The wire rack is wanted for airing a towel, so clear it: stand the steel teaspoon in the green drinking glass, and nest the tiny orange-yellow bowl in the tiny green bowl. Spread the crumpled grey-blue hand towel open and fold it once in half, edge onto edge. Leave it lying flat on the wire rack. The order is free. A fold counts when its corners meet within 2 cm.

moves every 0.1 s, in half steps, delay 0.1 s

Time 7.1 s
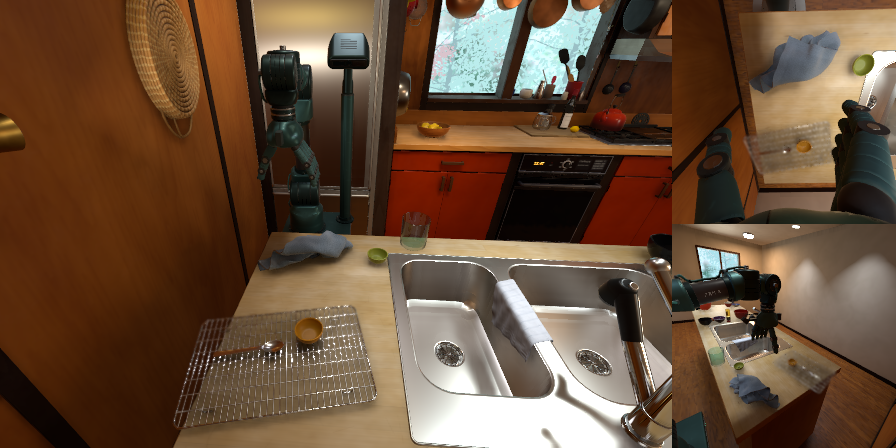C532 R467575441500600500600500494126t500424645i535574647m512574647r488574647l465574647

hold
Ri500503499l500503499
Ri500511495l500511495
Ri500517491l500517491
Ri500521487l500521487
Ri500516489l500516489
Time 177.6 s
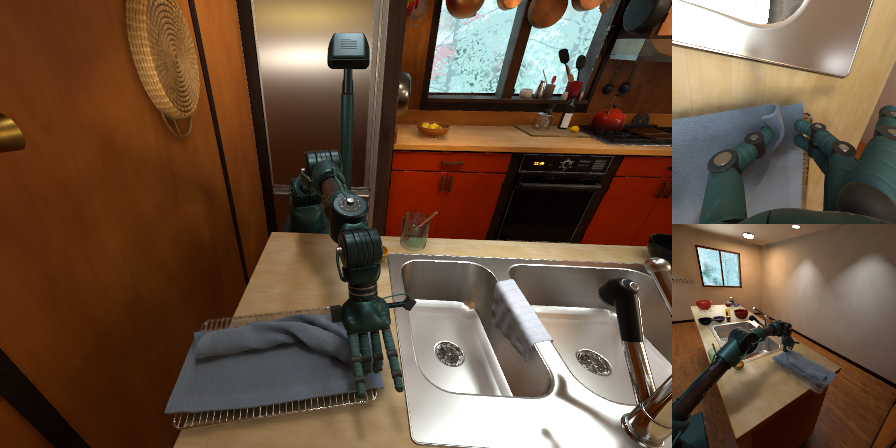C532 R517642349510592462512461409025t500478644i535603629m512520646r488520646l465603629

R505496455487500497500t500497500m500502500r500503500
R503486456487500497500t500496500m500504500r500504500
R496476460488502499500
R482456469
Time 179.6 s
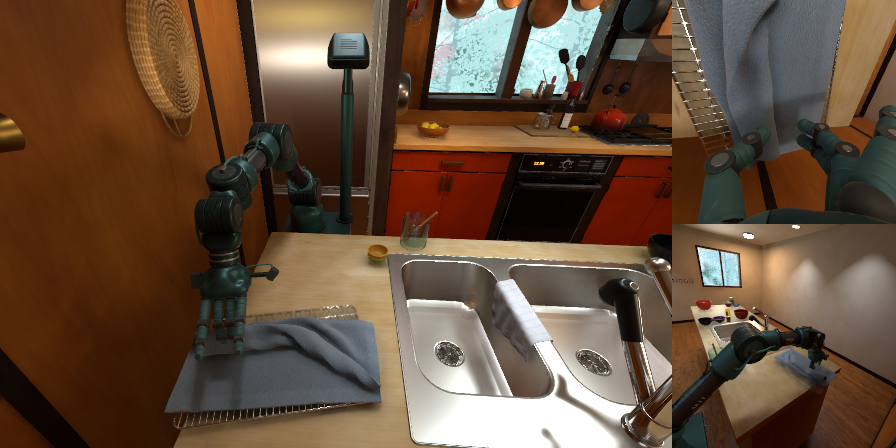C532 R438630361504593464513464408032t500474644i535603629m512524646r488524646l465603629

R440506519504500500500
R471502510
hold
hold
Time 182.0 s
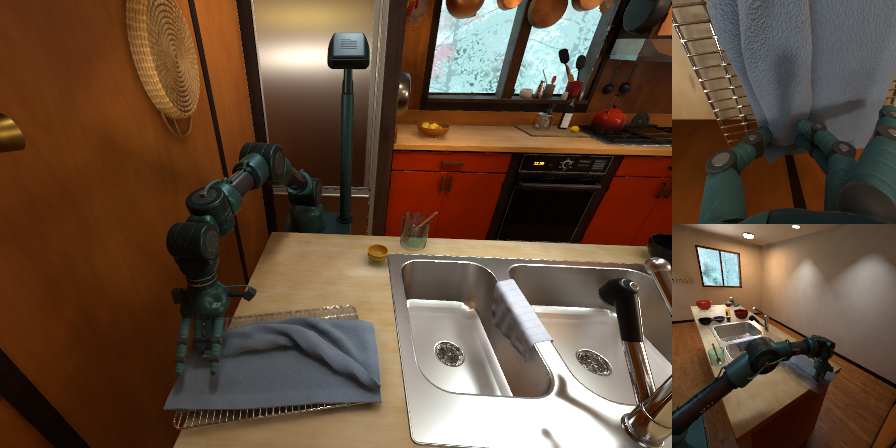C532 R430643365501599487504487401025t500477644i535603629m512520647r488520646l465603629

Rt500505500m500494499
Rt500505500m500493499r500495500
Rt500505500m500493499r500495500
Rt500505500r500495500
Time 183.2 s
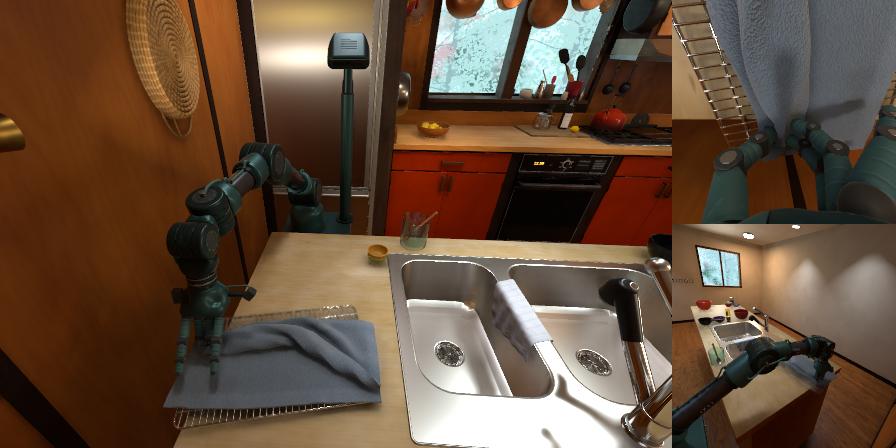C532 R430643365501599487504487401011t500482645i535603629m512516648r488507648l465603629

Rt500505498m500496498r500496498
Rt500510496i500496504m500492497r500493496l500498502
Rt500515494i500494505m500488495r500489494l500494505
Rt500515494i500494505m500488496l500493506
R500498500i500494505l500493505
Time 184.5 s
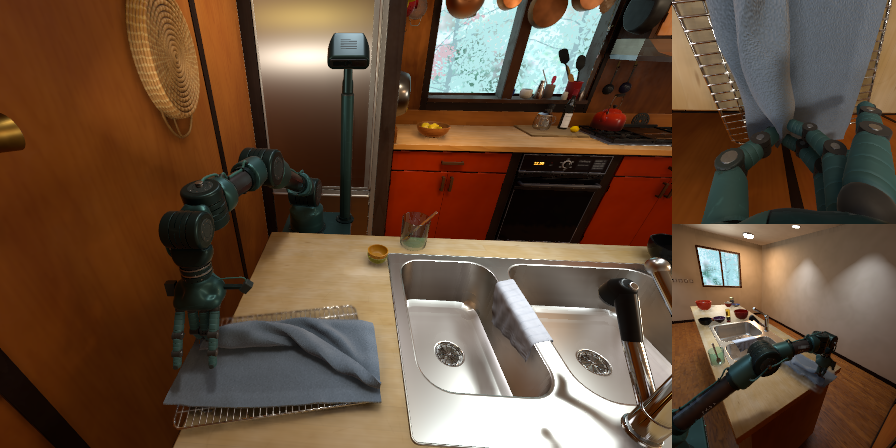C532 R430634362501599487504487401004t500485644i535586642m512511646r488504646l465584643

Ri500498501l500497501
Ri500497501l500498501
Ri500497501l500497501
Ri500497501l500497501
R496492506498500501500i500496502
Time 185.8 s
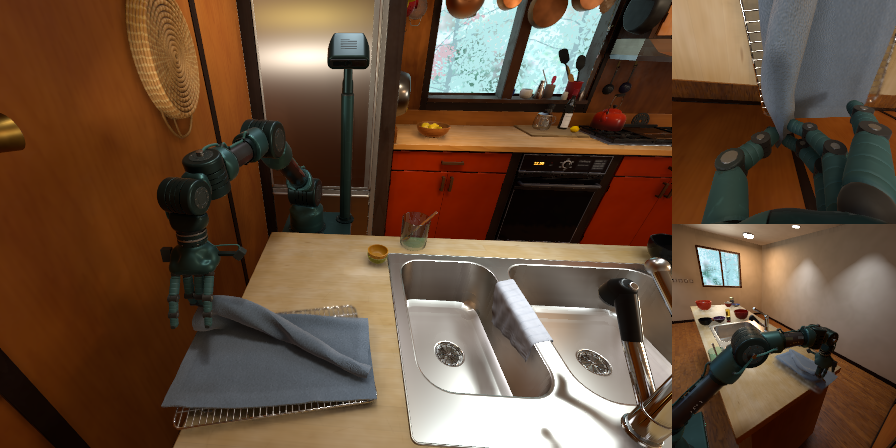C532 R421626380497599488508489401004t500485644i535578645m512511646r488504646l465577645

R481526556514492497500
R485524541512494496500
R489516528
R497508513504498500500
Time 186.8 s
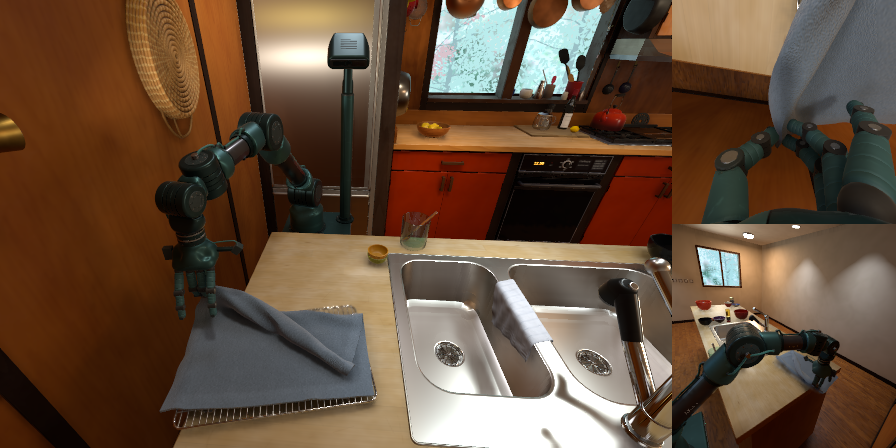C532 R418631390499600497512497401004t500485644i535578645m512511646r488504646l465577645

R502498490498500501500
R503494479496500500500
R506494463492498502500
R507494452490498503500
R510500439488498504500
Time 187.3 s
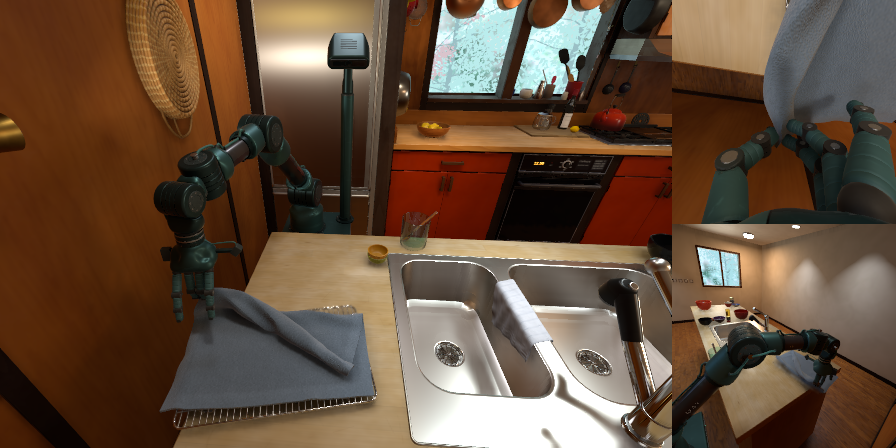C532 R419630385498600493513493401004t500485644i535578645m512511646r488504646l465577645

R507506434486498503500
R510516435486500503500
R512524438484500504500
R512532443482500504500
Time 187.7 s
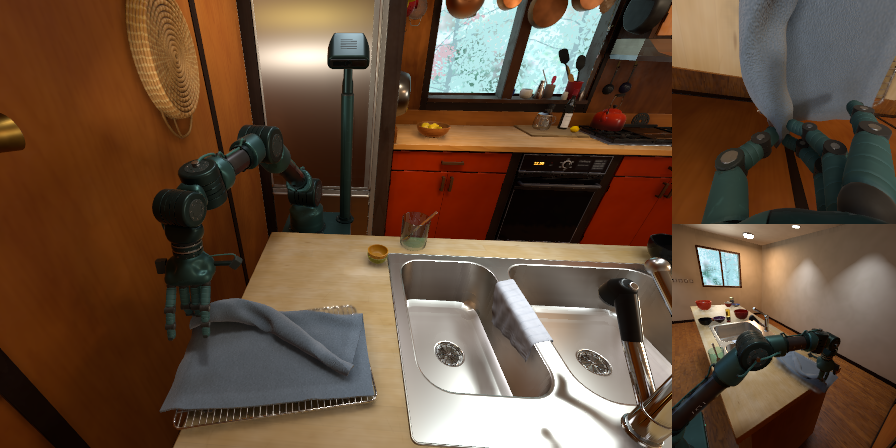C532 R421632371496599484514485402004t500485644i535578645m512511646r488504646l465577645

R509536451481500503500
R507534461483500502500
R505528471486500503500
R504522480488500504500
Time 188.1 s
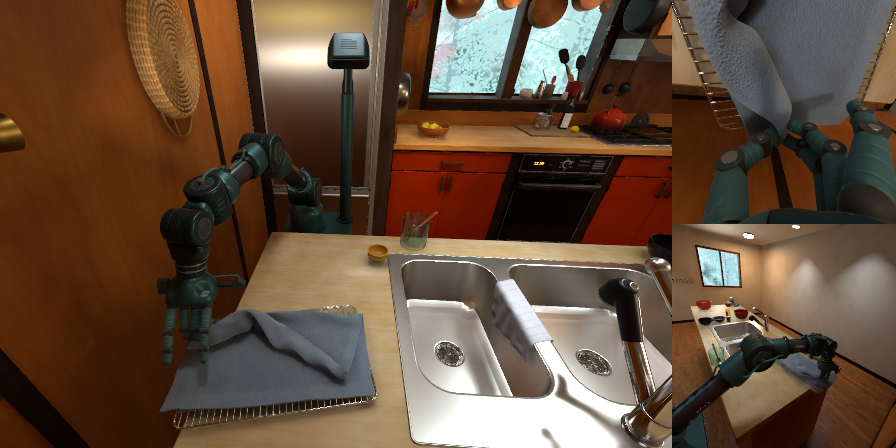C532 R422638361494596472514473405004t500486644i535578645m512511646r488505646l465577645

R502514490
R500504496496500500500
hold
hold
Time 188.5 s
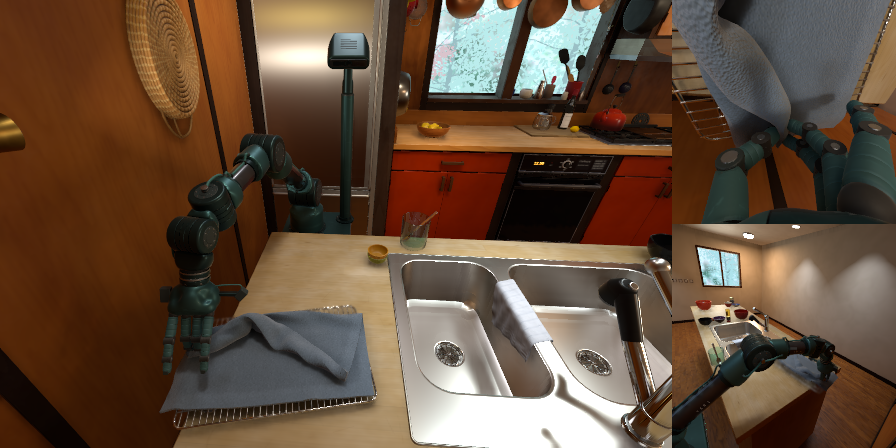C532 R423641359493595468515469406004t500486644i535578645m512511646r488505646l465577645

hold
R500500496495498498500
R497500490490498494500
R494500487486498489500
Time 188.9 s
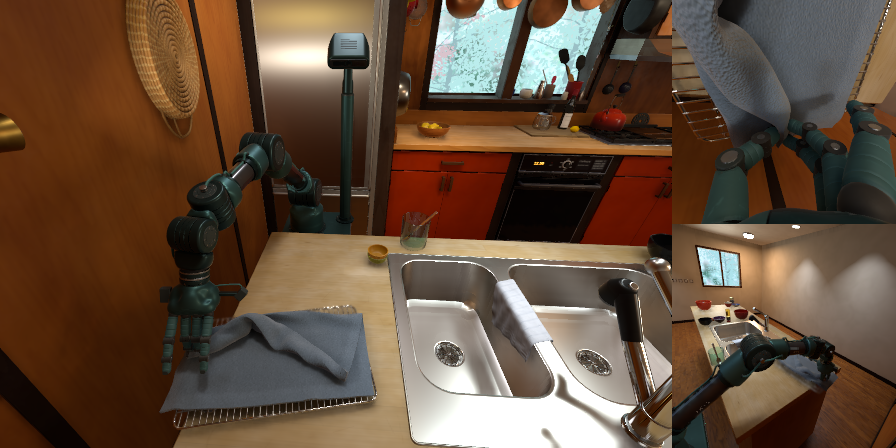C532 R422641358495593465515466407004t500486644i535578645m512511646r488505646l465577645

R493498486482498487500
R496498487481498489500
R497498490484498490500
hold
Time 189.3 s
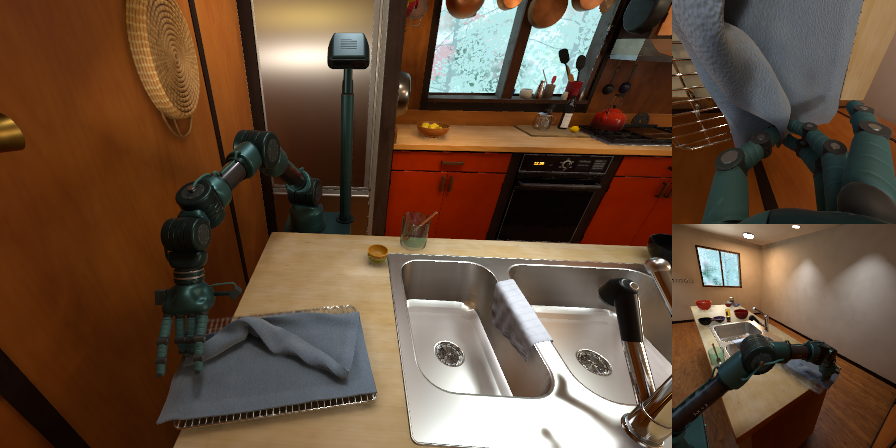C532 R422640355503589454513454412004t500486644i535578645m512511646r488505647l465577645

R499498498
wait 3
Rl500501500
Rt500506497i500506497m500496498r500496497l500507497
Rt500498499i500514492m500504499r500507499l500514492
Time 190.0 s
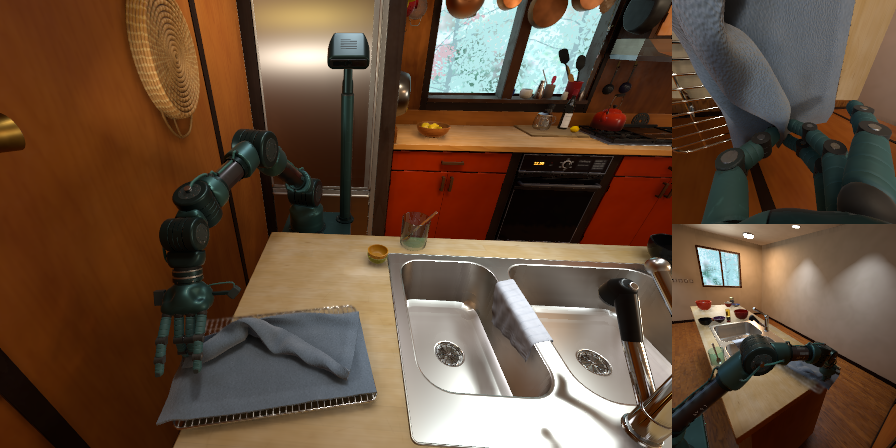C532 R422640355504588453513453413004t500486644i535579645m512511646r488505647l465580645

Rt500491501i500523485m500509500r500515500l500520487
Rt500490501m500509500r500515500l500517488
Rt500490501i500512491m500508501l500512490
Rt500495500m500503500r500505500l500506495
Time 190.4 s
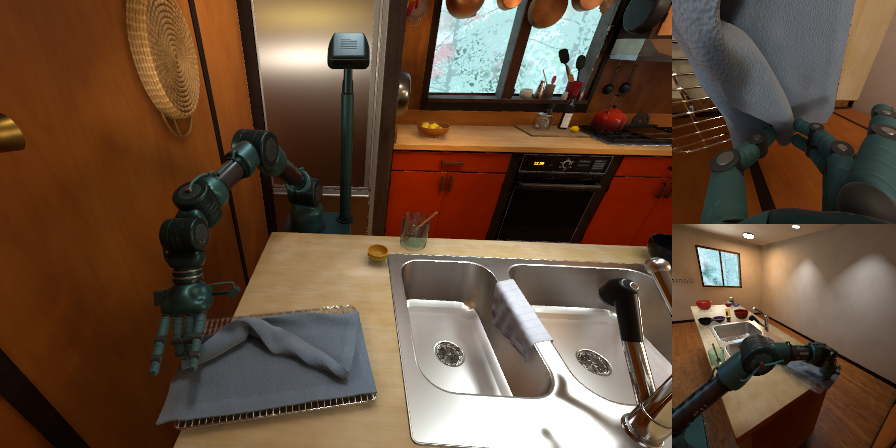C532 R422640355504588453513453413024t500479644i535601631m512521646r488520646l465599632

Rt500498500r500501500
Rt500498500m500501500r500502500
R500498496t500497500m500503500r500503500
R501494488
R504484485502500499500
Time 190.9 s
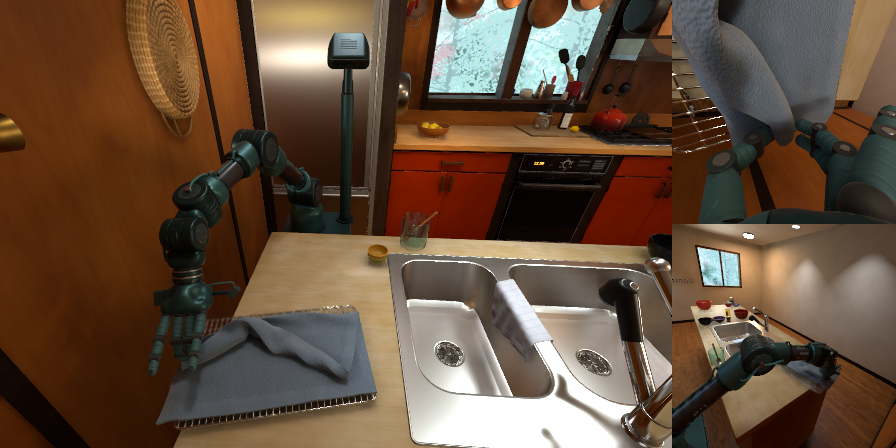C532 R422640354504588453513453413030t500475644i535603629m512523646r488523646l465602629

R505470484503500501500
R505454493507500501500
R507446501509500500500
R504450504507500501500
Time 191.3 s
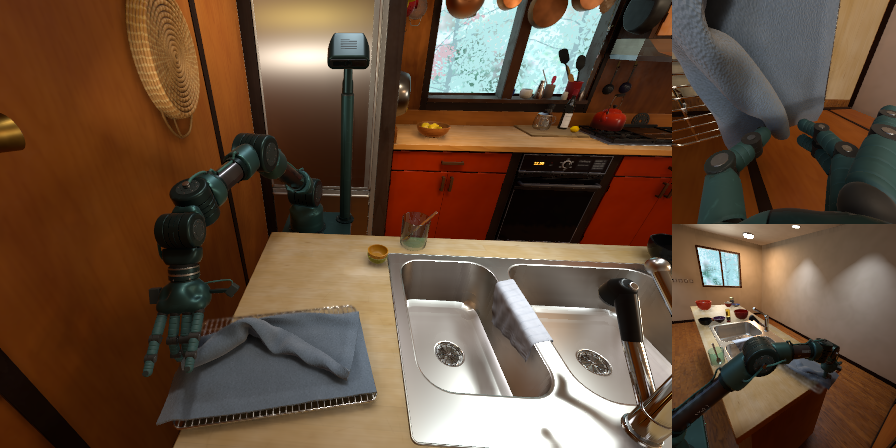C532 R423633352504590456513456411032t500474644i535603629m512524646r488524646l465602629

R503466505505500502500
R502482504
hold
hold
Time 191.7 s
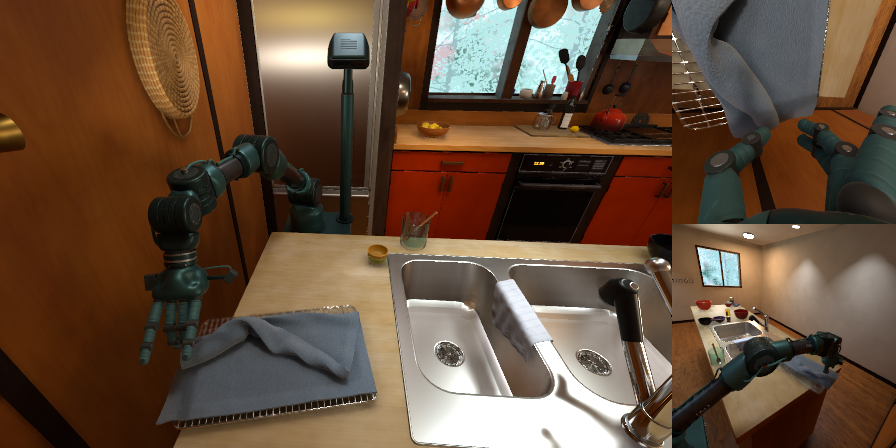C532 R423626353503591459513459410032t500474644i535603629m512524646r488524646l465602629

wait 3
R510500506504502498500t500497500m500503500r500503500
R525498514508506498500t500493500m500507500r500507500
R546494526513510500500
R561494537521514501500m500504500
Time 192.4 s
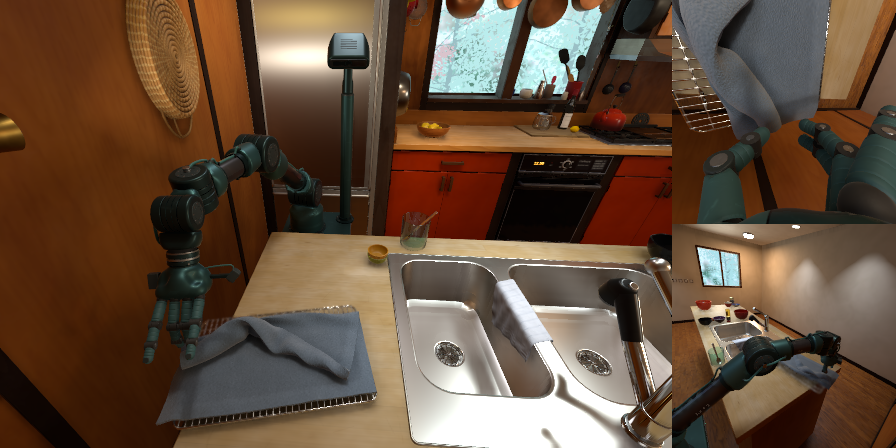C532 R427626355503593462510462408040t500471644i535603629m512528646r488528646l465602629

R571498545524518499500
R573504549526520498500
R569512544526518498500
R560524540526516498500
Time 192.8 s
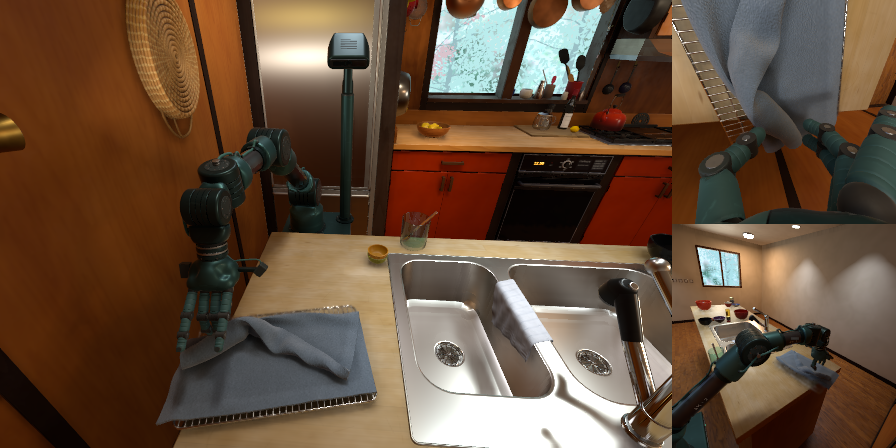C532 R441626365500598478498478402046t500467644i535603629m512531646r488531646l465602629

R542532531520512499500
R525536519513508500500
R512536510
R504534503
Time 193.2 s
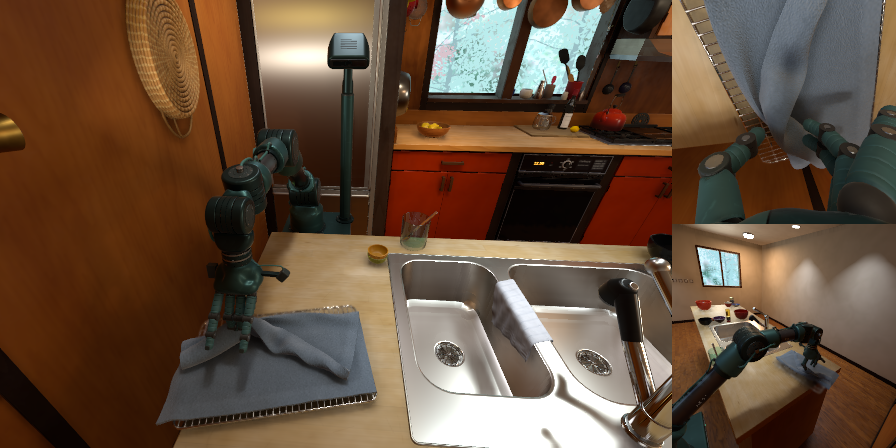C532 R449633371499600491490491401046t500467644i535603629m512531646r488531646l465602629

R500524500
R500518500
R500508500
hold
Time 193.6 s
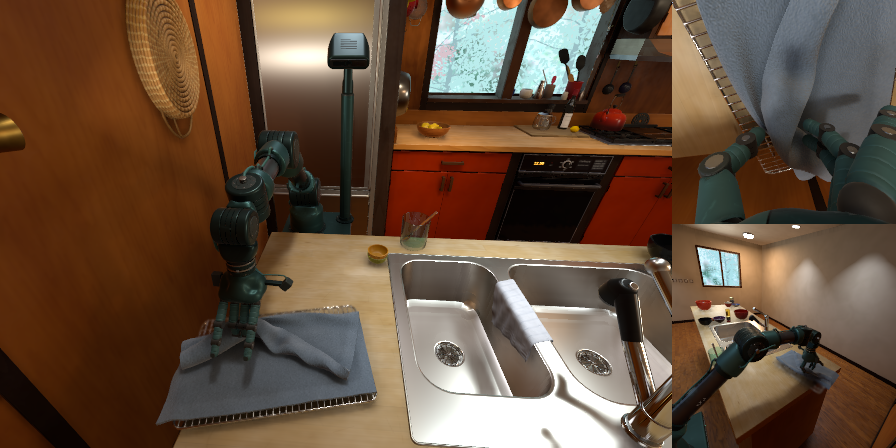C532 R449638371499600491490491401046t500467644i535603629m512531646r488531646l465602629

hold
Rt500503500m500497500r500497500
Rt500505500m500495500r500495500
hold
Rt500505500m500495500r500496500
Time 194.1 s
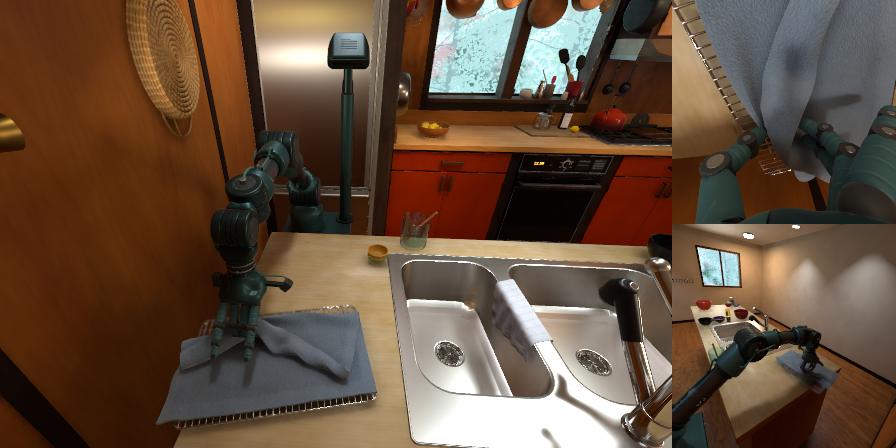C532 R449638371499600491490491401039t500470644i535603629m512527646r488527646l465602629

Rt500505500m500495500r500496500
Rt500505500m500495500r500496500
Rt500505500m500495500r500496500
Rt500505500m500495500r500496500
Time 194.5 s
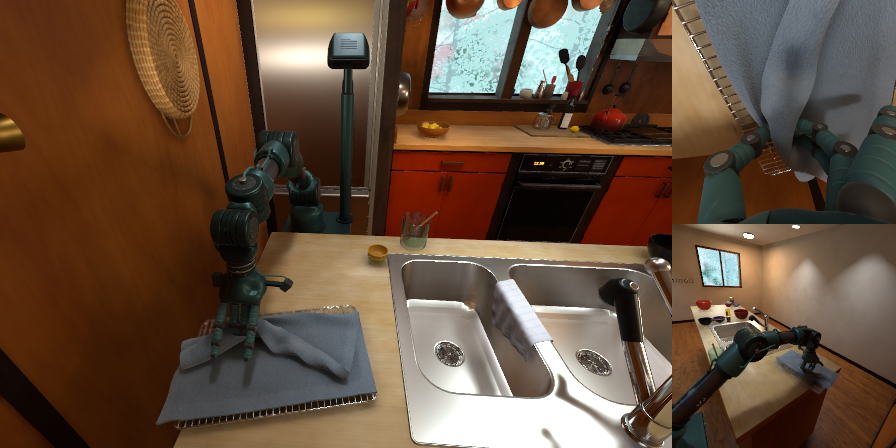C532 R449638371499600491490491401029t500475644i535603629m512521646r488523646l465602629

Rt500505500m500495500r500496500
Rt500505500m500495500r500496500
Rt500505500m500495500r500496500
Rt500505500m500495500r500496500
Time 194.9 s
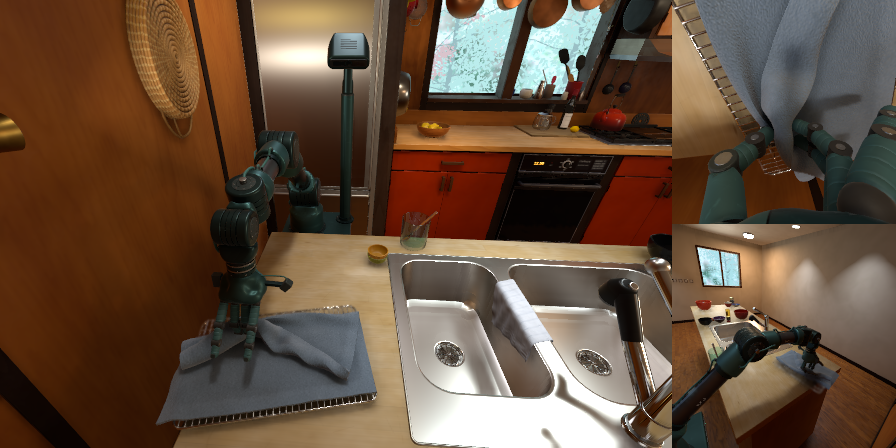C532 R449638371499600491490491401020t500480644i535603629m512516647r488518646l465602629

Rt500505500m500495500r500496500
Rt500505500m500495500r500496500
Rt500505500m500495500r500496500
Rt500505500m500495500r500496500
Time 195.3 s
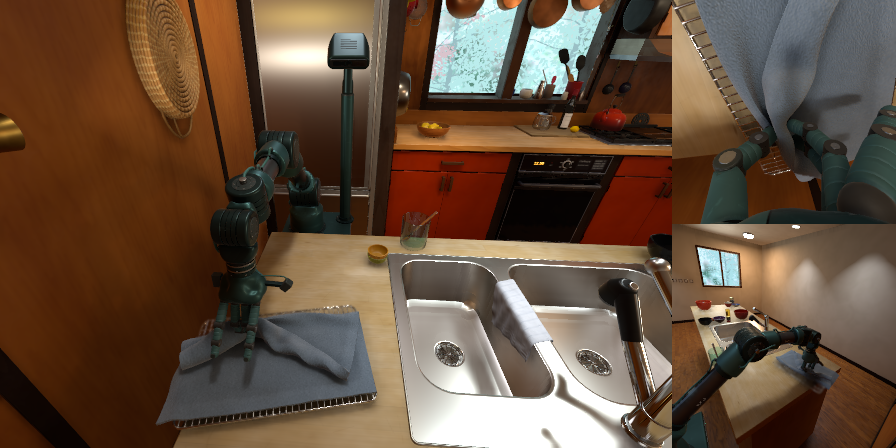C532 R449638371499600491490491401010t500484644i535603629m512510647r488514646l465602629

Rt500505500m500495500r500496500
Rt500505500m500494500r500495500
Rt500505500m500494499r500495500
Rt500504500m500493499r500495500
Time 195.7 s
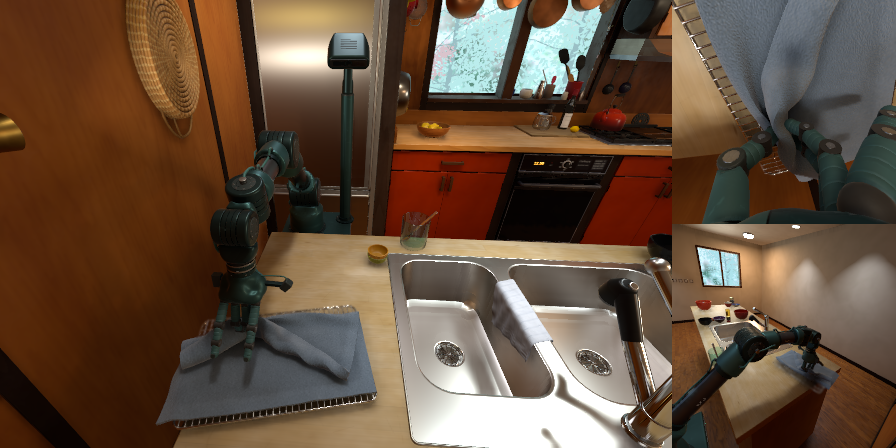C532 R449638371499600491490491401005t500486645i535603629m512508648r488511647l465602629

Rt500502499m500492499r500494500
Rr500493500
Rm500497498r500493499
Rr500492499
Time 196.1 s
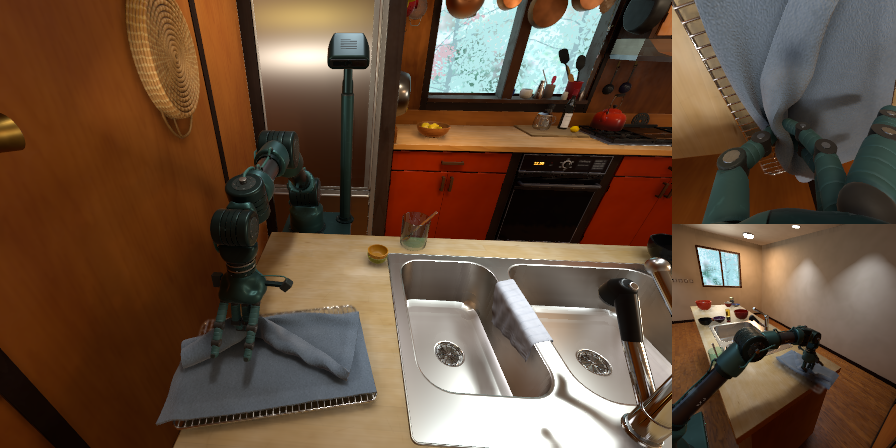C532 R449638371499600491490491401004t500484646i535603629m512505648r488507648l465602629

Rt500510496i500499501m500492496r500494497l500499501
Rt500514494i500496503m500487495r500492495l500494505
Rt500518493i500493506m500485494r500489494
Ri500494505l500494505
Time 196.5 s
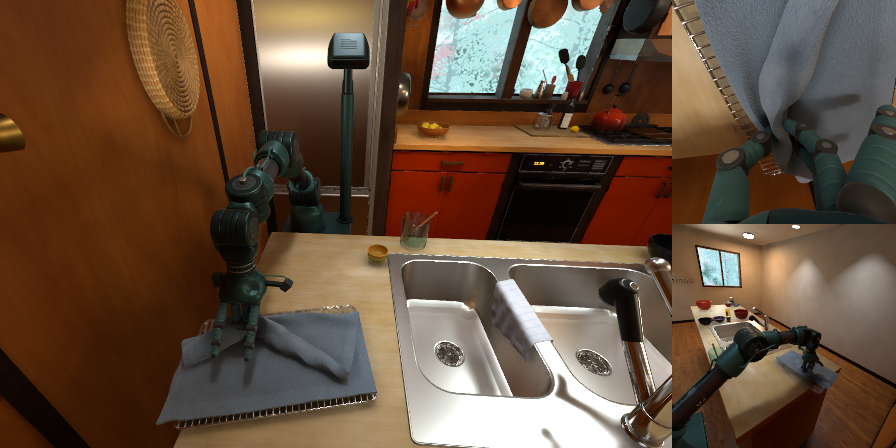C532 R449638371499600491490491401002t500485645i535599632m512504648r488505647l465598633

Rt500517493i500494505l500494505
R500496500i500494505l500493505
R498488501i500493505l500493505
R497476504l500494504
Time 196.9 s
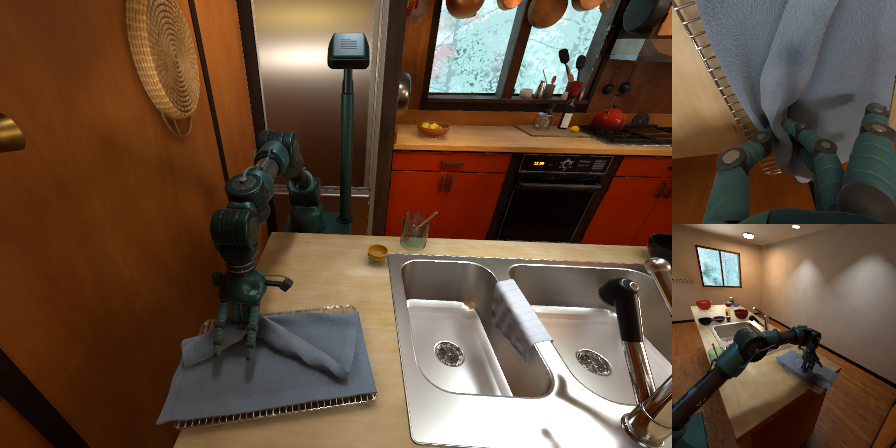C532 R449637371499600491490491401001t500485645i535592638m512504648r488505647l465591638

R494464505l500494504
R493454508i500497502
R491454509
R495462507
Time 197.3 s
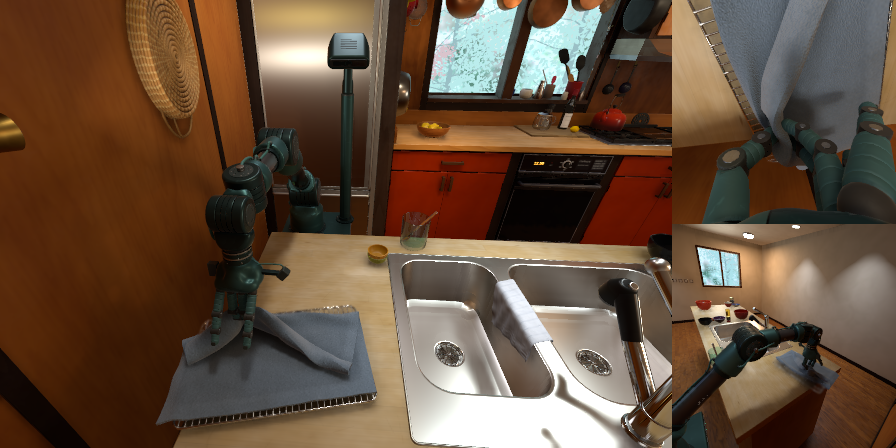C532 R448628372499600491490491401001t500485645i535588641m512504648r488505647l465585642

R497480504502500499500
R499492503
R498498501
hold
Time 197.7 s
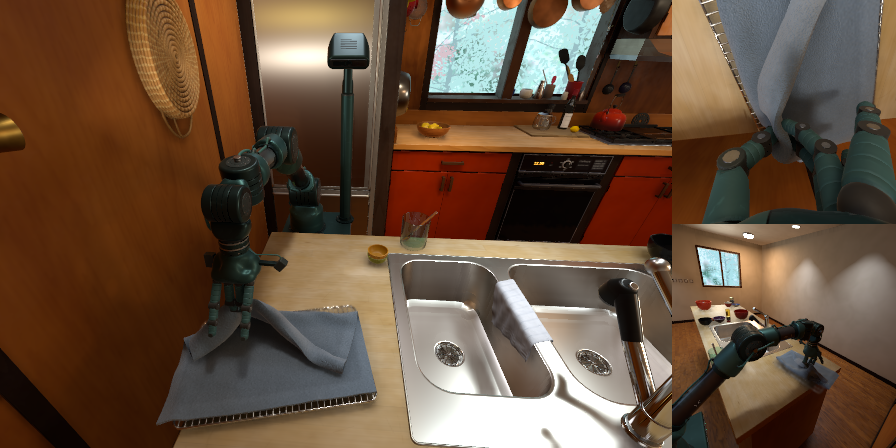C532 R447625373499600491490491401001t500485646i535587641m512504648r488505647l465585642

hold
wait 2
R501494502498498501500
R501486506496496502500
R502474513492492502500
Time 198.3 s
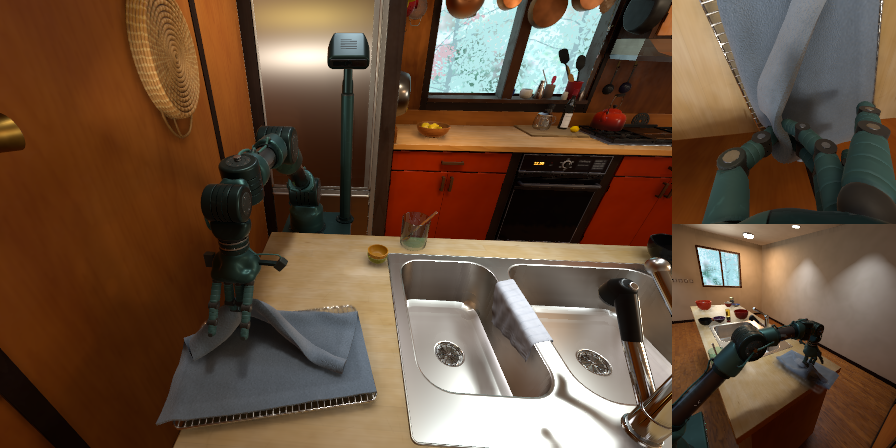C532 R447625373499600491491490401001t500485645i535587641m512504648r488505647l465585642

R501464520488490504500
R501452524486486503500
R503450525487484504500
R502452526488484504500
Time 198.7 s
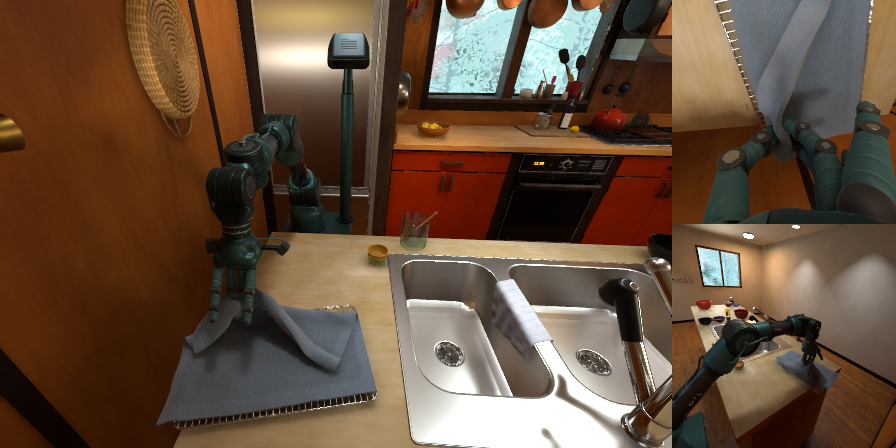C532 R447617377498598482499482402001t500485645i535587641m512504648r488505647l465585642

R503460523490486503500
R500470518495490503500
R501480511496494502500
hold
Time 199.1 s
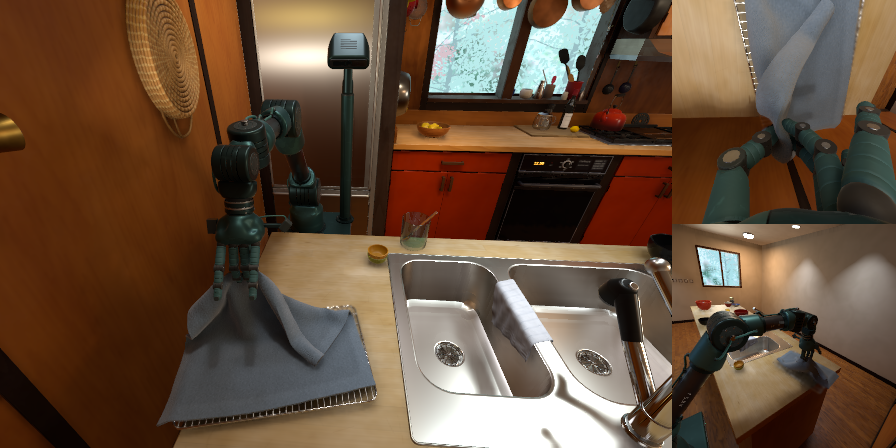C532 R448609381498597476508477403001t500485645i535587641m512504648r488505647l465585642

R499496503
hold
hold
hold
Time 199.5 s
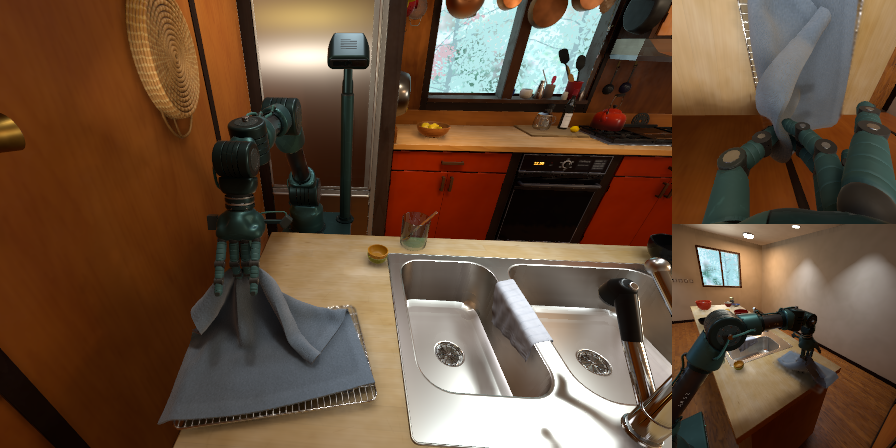C532 R448608382498597476509476403001t500485645i535587641m512504648r488505647l465585642

hold
hold
hold
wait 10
R499508507504498500500
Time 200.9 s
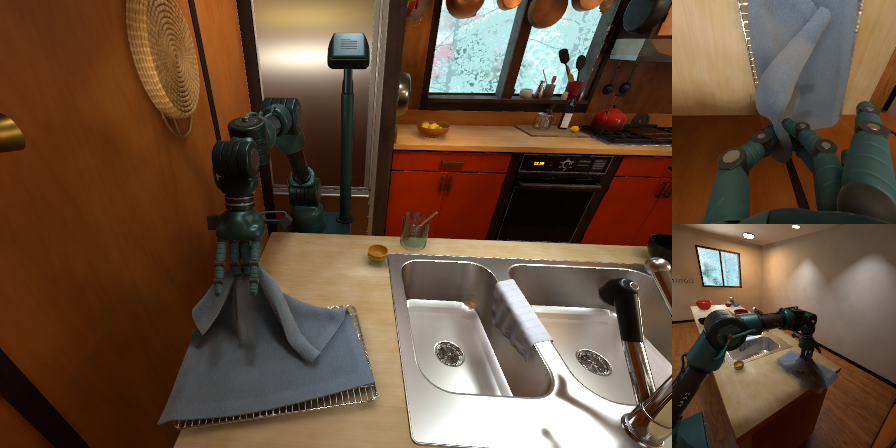C532 R448608382498597476509476403001t500485645i535587641m512504648r488505647l465585642

R498516519509496500500
R495528529513496500500
R494534537513494500500
R494538534513496500500
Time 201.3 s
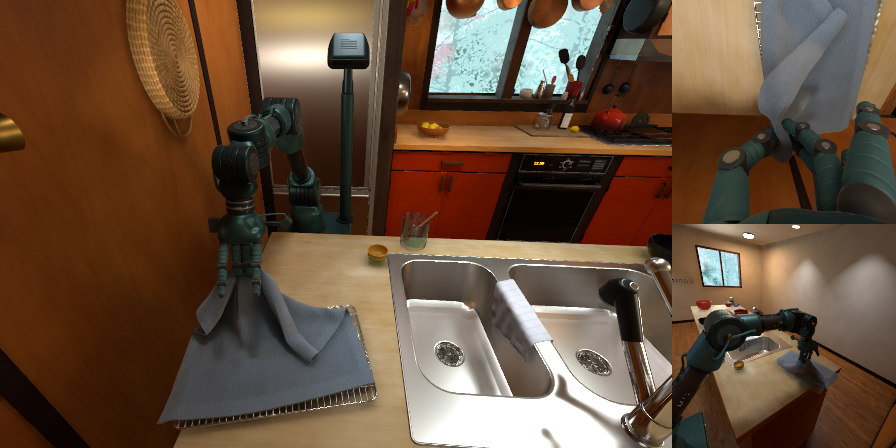C532 R447614387499599484512484402001t500485645i535587641m512504648r488505647l465585642

R497532526509496500500
R499524507
R500512487500498500500
R506500459494498501500
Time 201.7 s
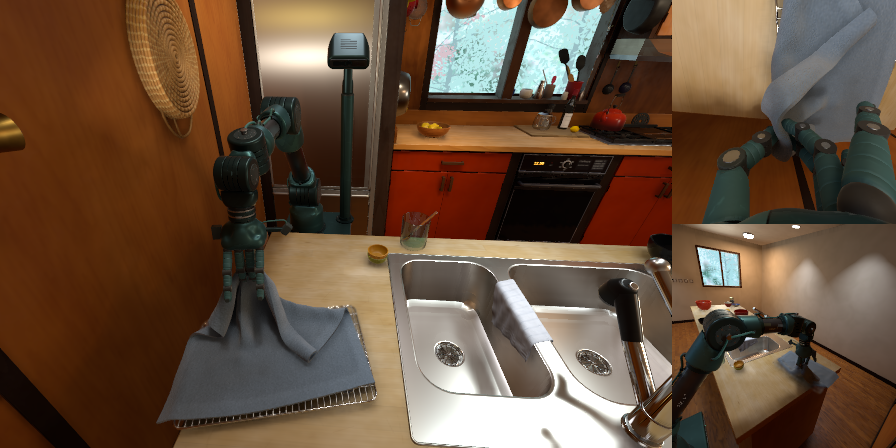C532 R447619389499599487514487402001t500485645i535587641m512504648r488505647l465585642

R509492437489500501500
R512498425487500500500
R512512420485500501500
R513522422483500502500
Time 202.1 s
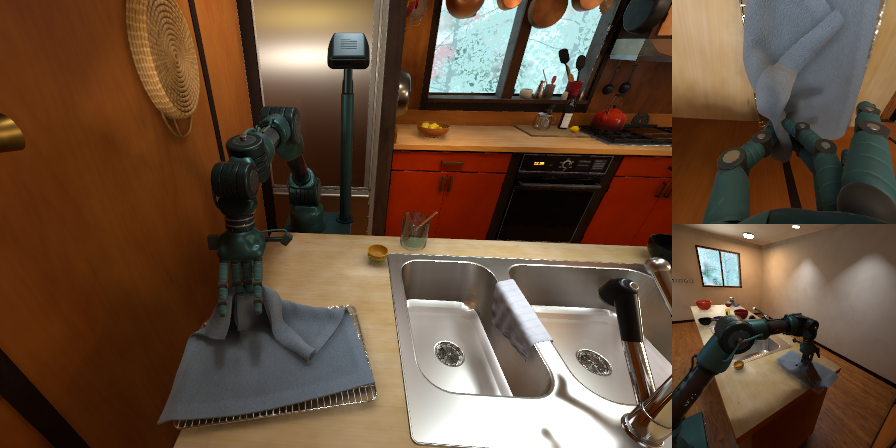C532 R449619375498598479514479403001t500485645i535587641m512504648r488505647l465585642

R513532422485500501500
R509540428485500501500
R508548431487500500500
R508548440487500500500
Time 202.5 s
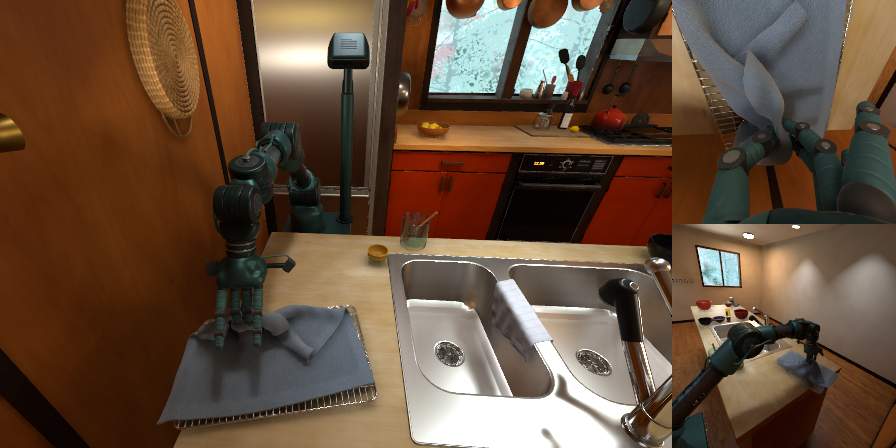C532 R451626359498595469514470406001t500486645i535587641m512504648r488505647l465585642

R508552445488500499500
R507546456489500501500
R505540464491500500500
R505528475
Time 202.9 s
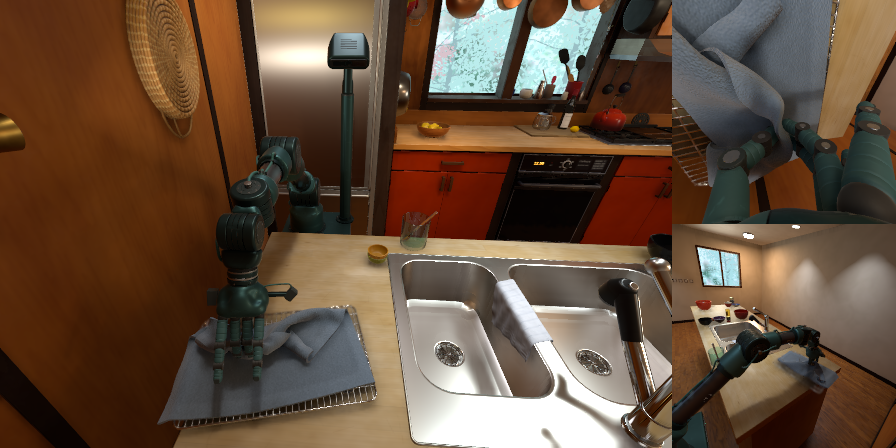C532 R453636349498593463514463408001t500486645i535587641m512504648r488505647l465585642

R501520484496500500500
hold
hold
R500500500
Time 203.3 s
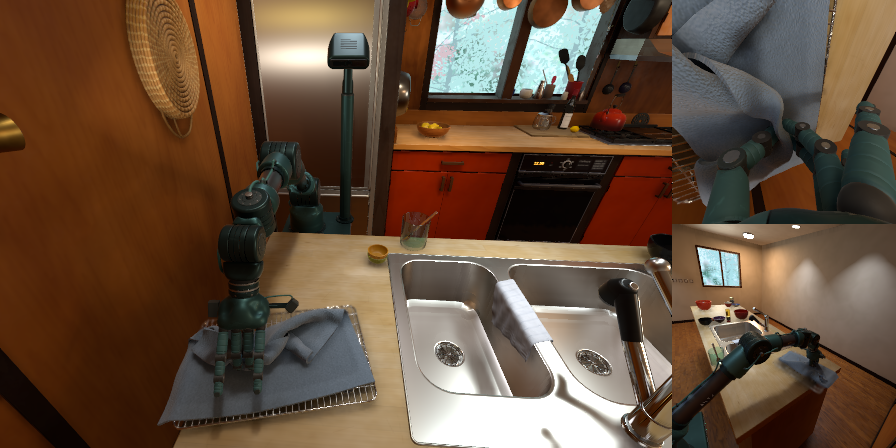C532 R453639347498592461514462409001t500486645i535587641m512504648r488505647l465585642

hold
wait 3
Rt500511495i500503498m500492495r500495496l500504497
Rt500500498i500510493m500505498r500506499l500512492
Rt500492499i500510492m500515498r500514499l500512491
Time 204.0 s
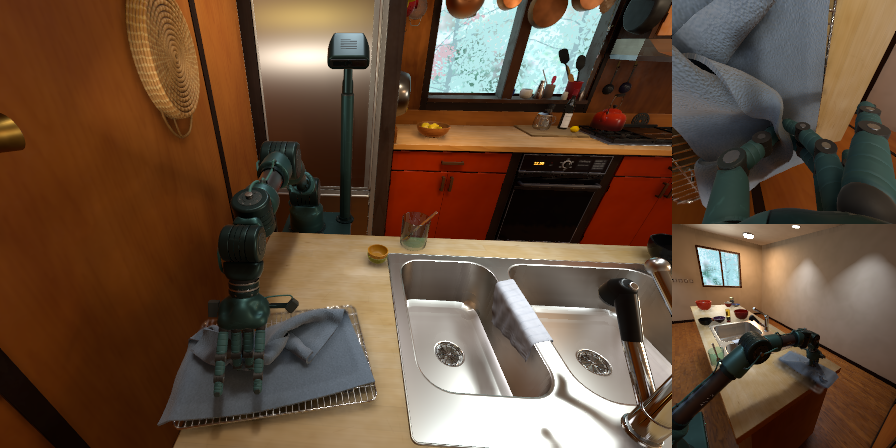C532 R453639347498592461514462409003t500486645i535590639m512506648r488508647l465589640

Rt500490500m500516499r500514500l500510492
Rt500489500i500504497m500514500r500512500
Rt500494500i500505496m500506500r500505500l500505496
hold
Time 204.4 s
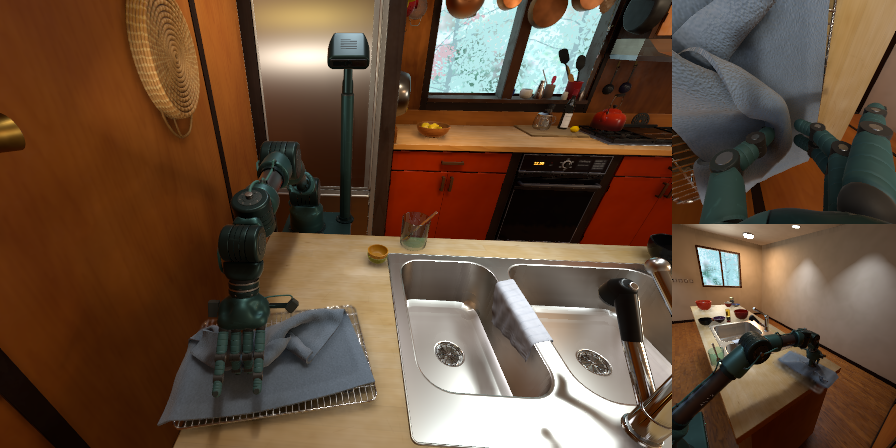C532 R453639347498592461514462409026t500477644i535596635m512522646r488521646l465595636

R500498500i500504497r500501500
R500492500t500496500i500504497m500504500r500504500l500504496
R501482497t500493500i500504496m500506500r500506500l500504496
R498466496t500494500i500503497
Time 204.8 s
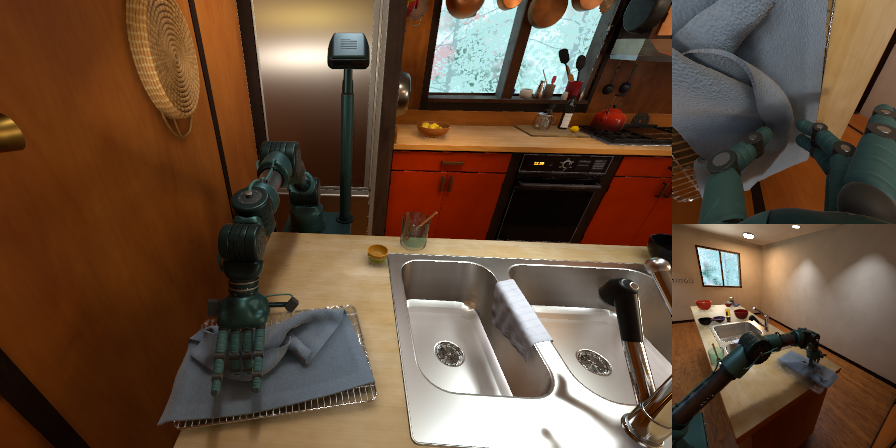C532 R453637347498592461514462409032t500474644i535600632m512524646r488525646l465599633

R496454496i500504497l500502498
R482450504
R467458514501498497500i500503497m500501500r500501500
R445468529l500505496
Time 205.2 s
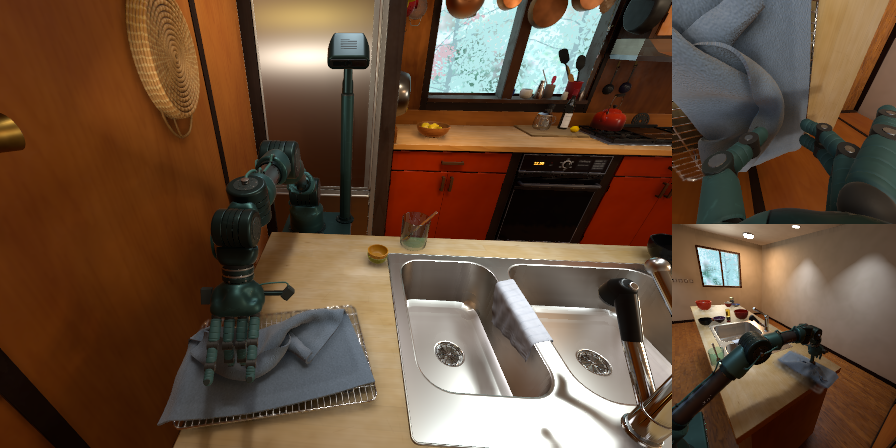C532 R450628348499592461514462409039t500470644i535602629m512528646r488527646l465597634

R430482539502500495500
R426486544502500495500l500504496
R426492541502498495500l500503497
R444492532502498495500l500503497
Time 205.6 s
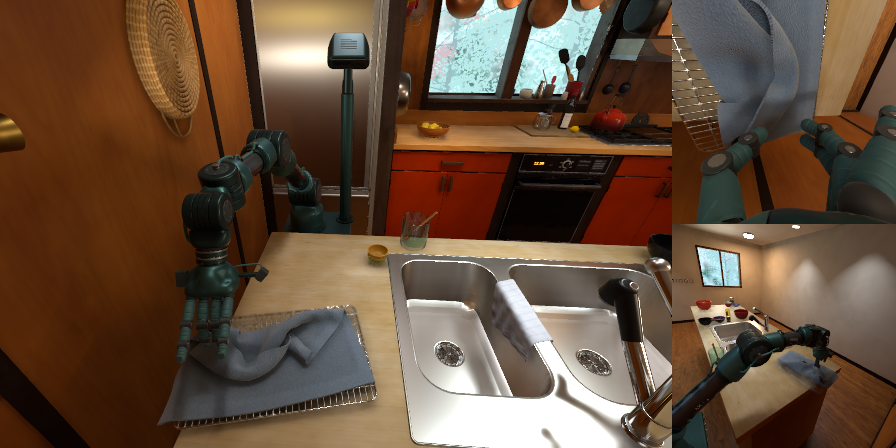C532 R435624356502592462514462409040t500470644i535603629m512528646r488528647l465599632

R463496520
R483498511
hold
Rl500504496
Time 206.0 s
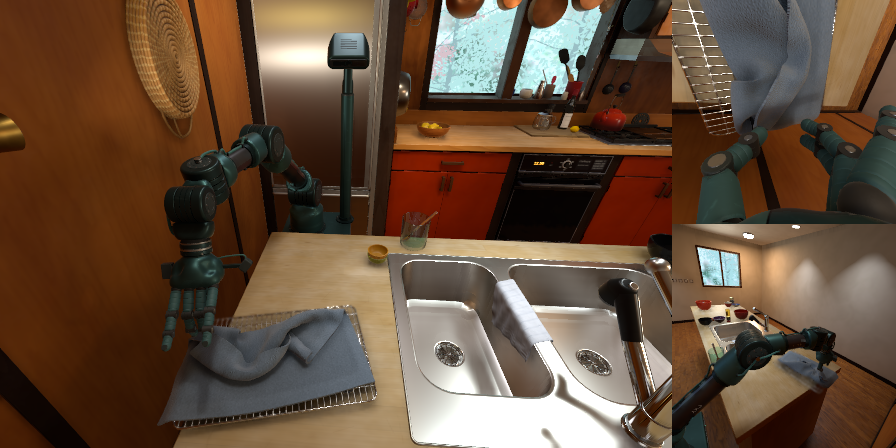C532 R430624359503593462513462408040t500470644i535603629m512528646r488528647l465600632

hold
R500500500t500502500m500499500r500499500l500503498
R498506501502506499500t500505500m500495500r500495500
R496512504504512500500
R494520505508520498500t500505500m500495500r500495500
R491526509511526499500t500504499i500499501m500498499r500498499
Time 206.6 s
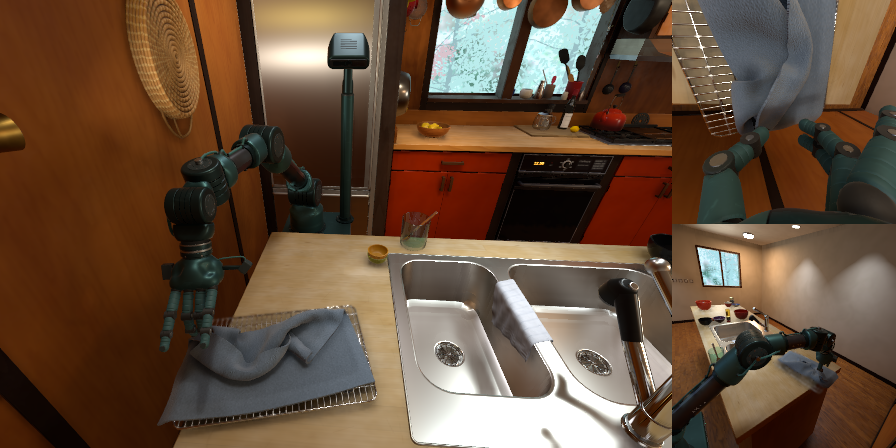C532 R429626360502593464508464407032t500473644i535603629m512524646r488524646l465602630

R488532508513530498500t500501500i500500501m500499500r500499500
R491532509513530498500t500503500m500499500r500498500
R494532505508522498500t500506498i500496503m500496499r500495499l500496504
R496532502506514499500t500501500i500499500m500501500r500501500l500501500
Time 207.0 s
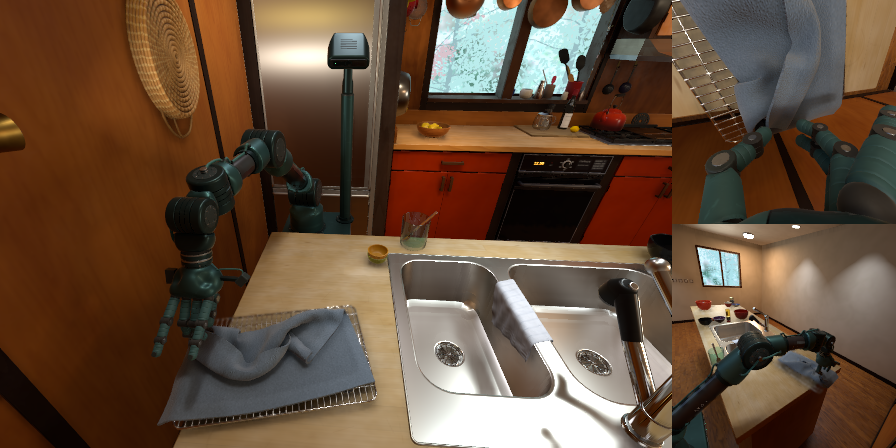C532 R427632361497596473487472405028t500476644i535602630m512522646r488522646l465602629

R496532500t500499500i500503497m500501500r500501500
R499534498i500504496m500501501r500502501
R499526498m500500501
R501518497i500504496
